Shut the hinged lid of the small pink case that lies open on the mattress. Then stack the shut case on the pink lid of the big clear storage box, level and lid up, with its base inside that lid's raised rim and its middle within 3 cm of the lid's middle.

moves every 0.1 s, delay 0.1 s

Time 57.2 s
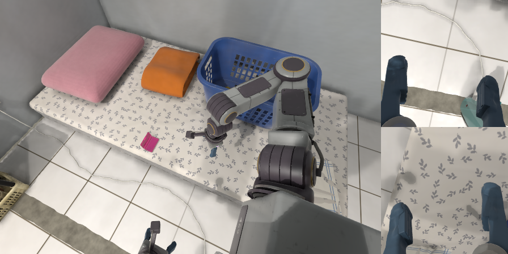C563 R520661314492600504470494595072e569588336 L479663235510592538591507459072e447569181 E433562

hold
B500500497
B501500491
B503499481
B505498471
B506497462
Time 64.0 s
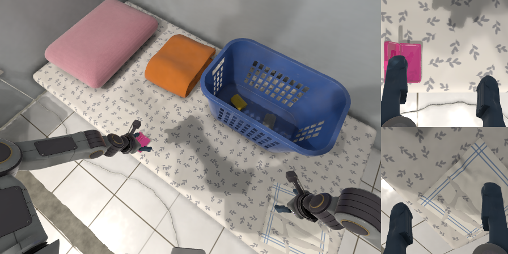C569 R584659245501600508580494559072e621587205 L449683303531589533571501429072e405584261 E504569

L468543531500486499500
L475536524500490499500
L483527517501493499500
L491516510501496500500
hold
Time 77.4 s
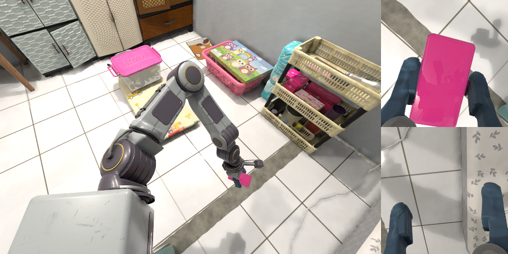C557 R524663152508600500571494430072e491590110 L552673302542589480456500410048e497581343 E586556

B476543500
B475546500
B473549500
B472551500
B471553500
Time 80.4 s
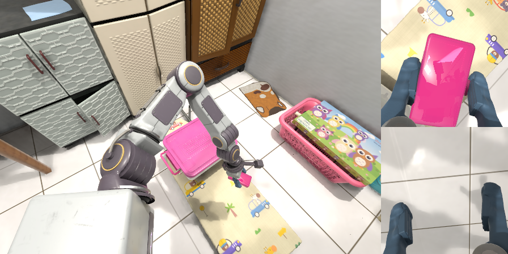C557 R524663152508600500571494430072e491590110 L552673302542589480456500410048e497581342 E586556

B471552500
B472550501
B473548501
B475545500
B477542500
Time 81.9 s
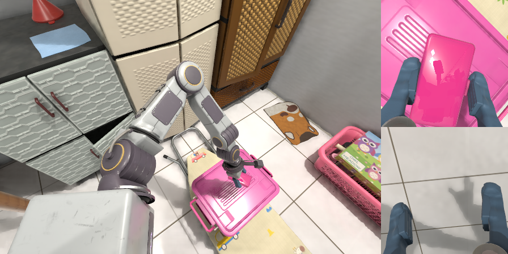C557 R524663152508600500571494430072e491590110 L552673302542589480456500410048e497581342 E586556

B496506500
hold
hold
hold
hold
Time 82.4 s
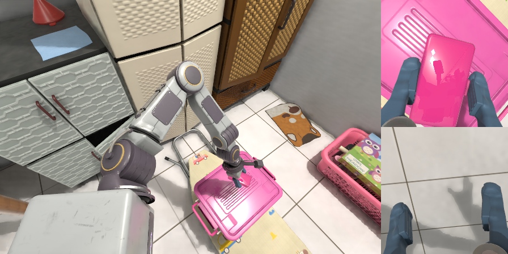C557 R524663152508600500571494430072e491590110 L552673302542589480456500410048e497581342 E586556

hold
hold
hold
hold
L503507498500499500500
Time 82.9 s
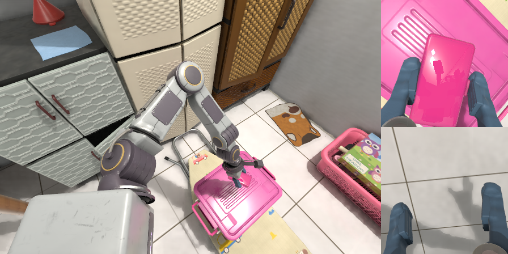C557 R524663152508600500571494430072e491590110 L552673302542589480456500410048e497581342 E586556

L506516497500497500500
L510528495500495500500
L513536494500493500500
L512540494500494500500
L509541495
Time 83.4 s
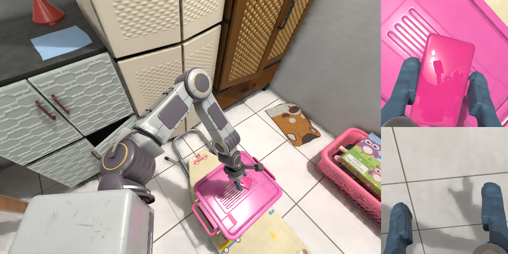C557 R524663152508600500571494430072e491590110 L555679301542589481459500409048e504585339 E586556

L505540497500498499500
L502538498
L501533499
L501526499
L500516500
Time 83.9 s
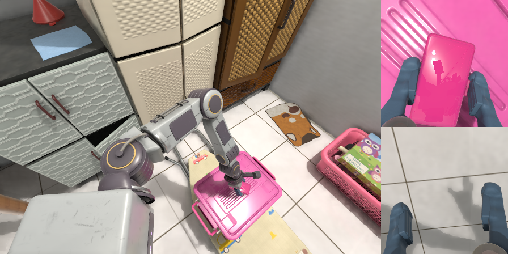C557 R524663152508600500571494430072e491590110 L558697300543589483464500407048e512596333 E586556

L500507500
hold
hold
hold
hold
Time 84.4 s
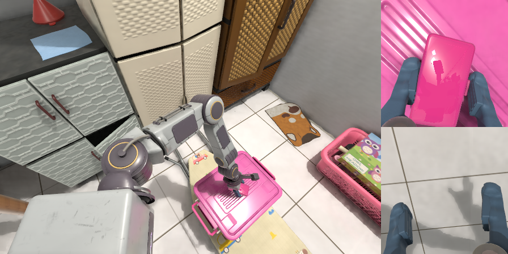C557 R524663152508600500571494430072e491590110 L558701300543589483464500407048e513599332 E586556

L500501500
L500503500
L500506500
L500507500
L500508500
L500500500
hold
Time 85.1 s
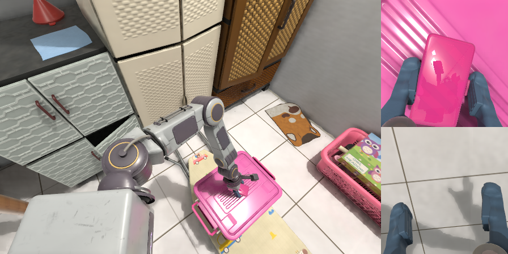C557 R524663152508600500571494430072e491590110 L558702300543589483464500407048e513600331 E586556

hold
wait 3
L500500500500500500516
hold
hold
hold
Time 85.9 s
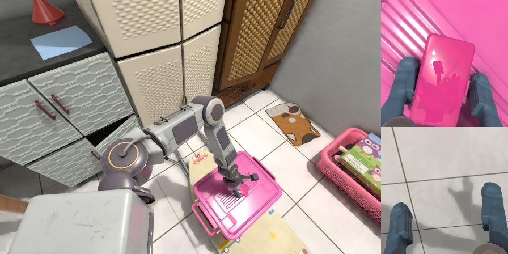C557 R524663152508600500571494430072e491590110 L558702300543589483464500407058e513600331 E586556

L500500500500500500505
L500494500
L500485500500500500505
L499470500
L497455500
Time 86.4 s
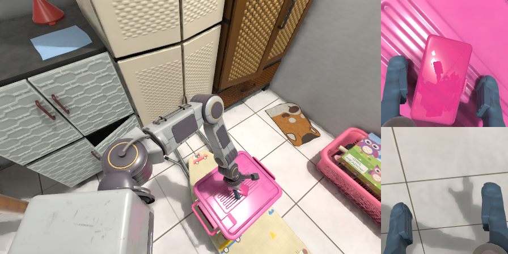C557 R524663152508600500571494430072e491590110 L558699300543589483464500407072e513599332 E586556

L493446499
L489443498
L487450497
L489461497
L493475498
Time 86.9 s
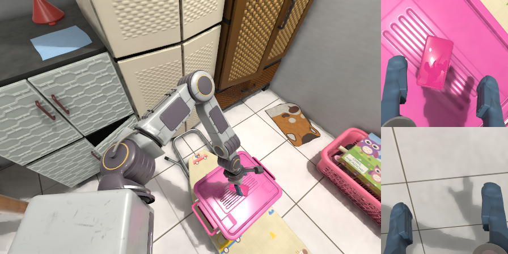C557 R524663152508600500571494430072e491590110 L554678299544588483464500407072e505585339 E586556

hold
L499495499
hold
hold
hold
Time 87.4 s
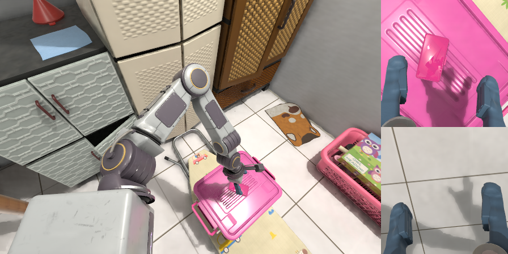C557 R524663152508600500571494430072e491590110 L553673299543589483464500407072e501581340 E586556

hold
hold
hold
hold
hold
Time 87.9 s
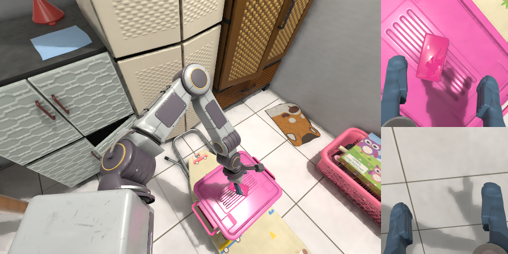C557 R524663152508600500571494430072e491590110 L553673299543589483464500407072e501581340 E586556

hold
hold
hold
hold
hold
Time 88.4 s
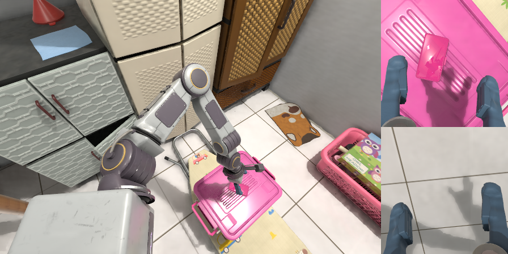C557 R524663152508600500571494430072e491590110 L553673299543589483464500407072e501581340 E586556

done
